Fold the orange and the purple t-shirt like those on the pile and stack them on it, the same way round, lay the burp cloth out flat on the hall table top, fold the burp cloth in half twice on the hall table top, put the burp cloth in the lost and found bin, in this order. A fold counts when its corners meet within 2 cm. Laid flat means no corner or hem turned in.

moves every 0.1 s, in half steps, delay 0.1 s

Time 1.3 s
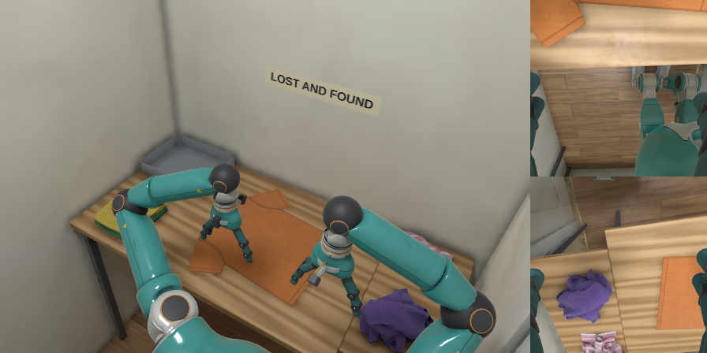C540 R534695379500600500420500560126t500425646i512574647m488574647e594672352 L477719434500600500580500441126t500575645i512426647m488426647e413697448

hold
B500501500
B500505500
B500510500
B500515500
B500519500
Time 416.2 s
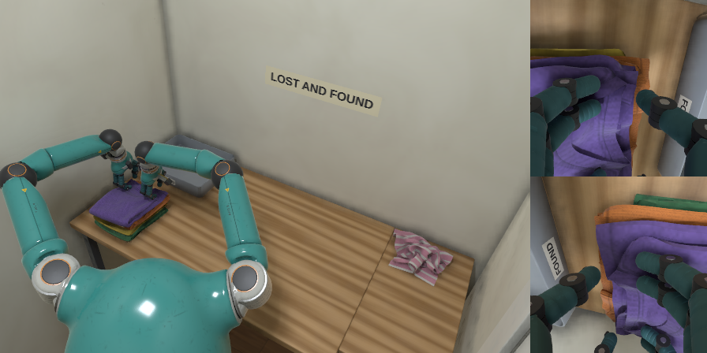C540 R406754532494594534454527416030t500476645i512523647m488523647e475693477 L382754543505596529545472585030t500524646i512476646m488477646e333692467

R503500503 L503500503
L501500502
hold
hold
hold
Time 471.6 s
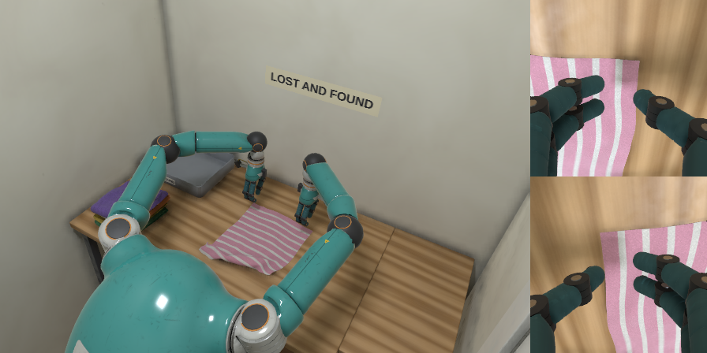C540 R543760503500600499441499419024t500479645i512520647m488520647e554701429 L498760533500600500552500585025t500521646i512480647m488480647e425699516

Rt500499500
hold
hold
R499504498 L499504498
R497510495500502500500i500501500m500501500 L497510497t500501500i500499500m500499500
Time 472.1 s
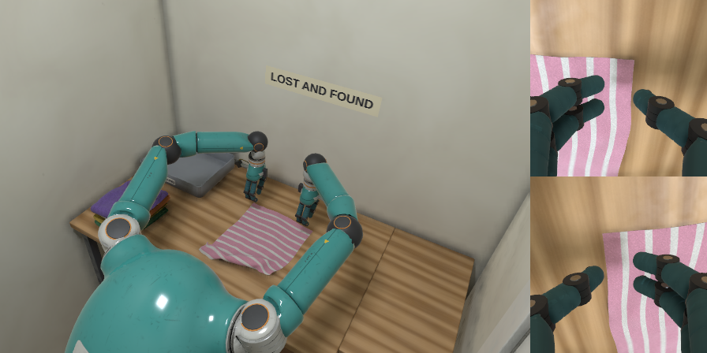C540 R543760503500600500441500419025t500478646i512520647m488520647e554701429 L498760533500600500552500585025t500521646i512480647m488480647e425699516

R498518493 L497518495500502500500
R496524491t500499500m500502500 L498522491i500498500m500498500
R498530491500502500500i500501500m500501500 L499528494500502500500t500501500
R499534494t500499500 L499534496
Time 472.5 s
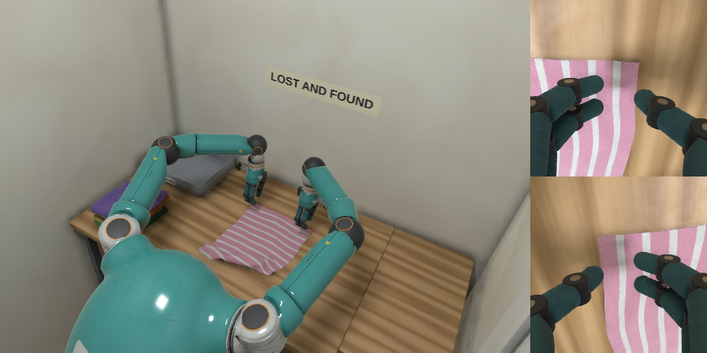C540 R542764501500600500440500420026t500478646i512521647m488521647e555702428 L498763532500600500553500585026t500522646i512479647m488479647e424701516

R499532498 L499534498
R498526500 L498528500
R498520500 L498522500
R500514500 L498516500
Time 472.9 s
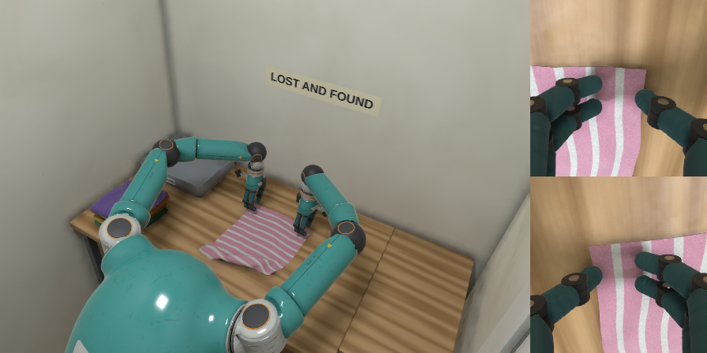C540 R542771501500600500439500421028t500477646i512522647m488522647e557706428 L497771532500600500553500585028t500523646i512478647m488478647e424704517

R500508500 L500508500
hold
hold
hold
R500504500 L500502500
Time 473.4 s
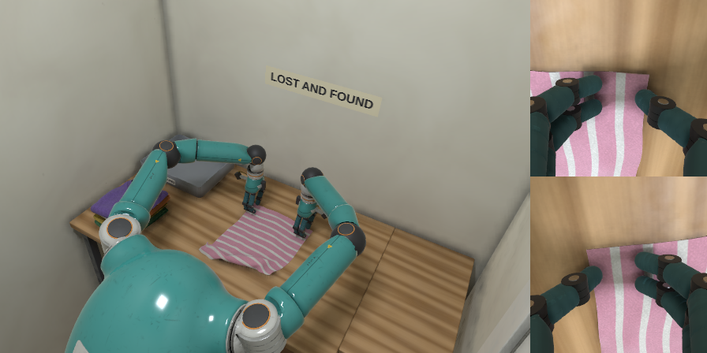C540 R542772501500600500439500420028t500477646i512522647m488522647e557707428 L497772532500600500553500585028t500523646i512478647m488478647e424705517

R500506500 L500506500
R500506500 L500508500
R500506500 L500508500
R500508500
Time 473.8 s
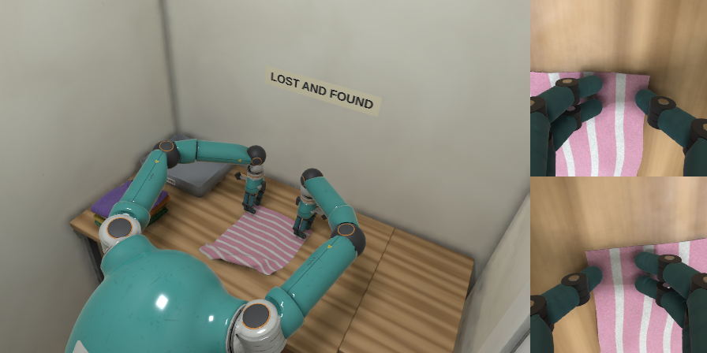C540 R542774500500600500439500420028t500477646i512522647m488522647e557707428 L497773531500600500553500585028t500523646i512478647m488478647e424705517

R500510500 L500508500
Lm500500499
hold
Li500499500m500499500
hold
Ri500501500
hold
Lt500499499
R500508500t500506498i500496499m500495499 Lt500494498i500503499m500503499
R499508498t500513495i500490497m500490497 L499508498t500487496i500509498m500509498
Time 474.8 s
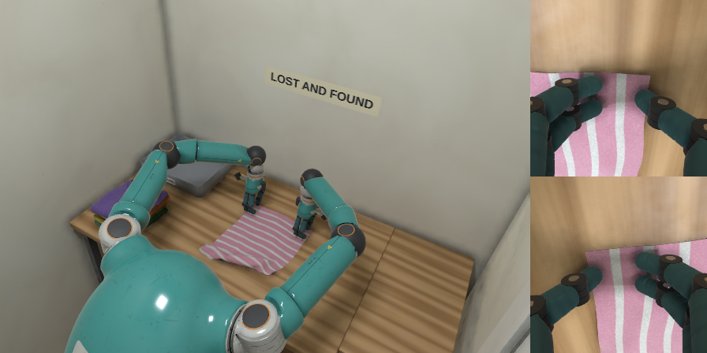C540 R542774501500600500439500420026t500478645i512522646m488521646e557707428 L497773531500600500553500585026t500521645i512479646m488479646e424705517

Rt500522491i500483494m500483494 Lt500479492i500516495m500516495
R500506498t500525488i500479492m500480492 L498506500t500474487i500521492m500521492
R499502498t500518491i500484494m500484494 L498504500t500481491i500517494m500517494
R497502497t500511496i500489497m500489497 L499502498t500491496i500509497m500510497
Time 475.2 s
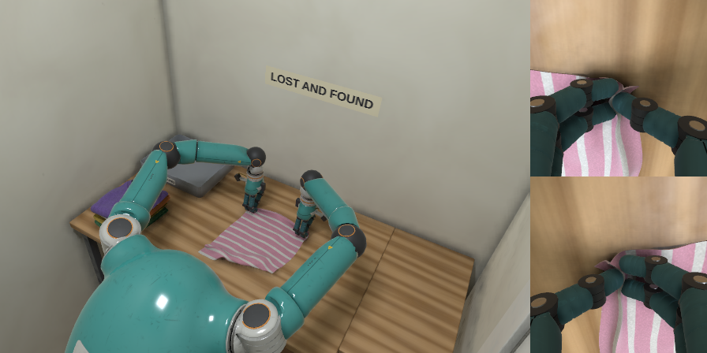C540 R541775500500600500439500420000t500495639i512508642m488508642e557708428 L497774531500600500553500585000t500503639i512492642m488492642e423705517

R497504497t500509497i500491498m500491498 L499504498t500494498i500507499m500507498
R499506498 L497506497t500495499i500505499m500506499
R499508498i500491497m500491497 L497508497
R497508495t500511495i500490496m500490496 L497508497t500492497i500507498m500508498
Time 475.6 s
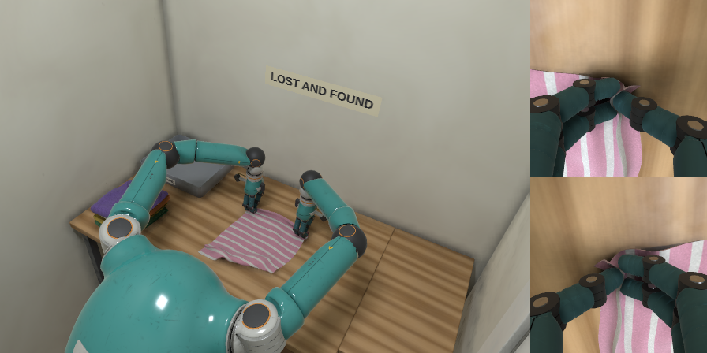C540 R541775500500600500439500420000t500495640i512508643m488508644e558708427 L497774530501600500553499585000t500504640i512493643m488493643e423705517

Rm500489496 L497510495t500491496i500508497m500508497
R499510496t500515492i500487494m500487494 Lt500488494i500510496m500511496
R497508495t500518490i500484493m500484493 L497508495t500485492i500512494m500513494
Rt500519489m500484492 Lt500483490i500514493m500515493
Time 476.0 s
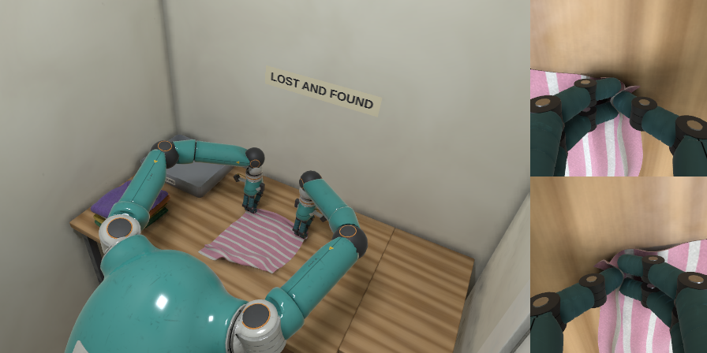C540 R540774499500600500439500421000t500495640i512507643m488507644e558708427 L496774530501600500553499585000t500504641i512494643m488493644e422705518

R499508496i500484492m500483492 L497508497t500481489i500515493m500516492
R499508496i500483492 L497508497i500516492
Lt500481488
L499508498t500481488m500517492
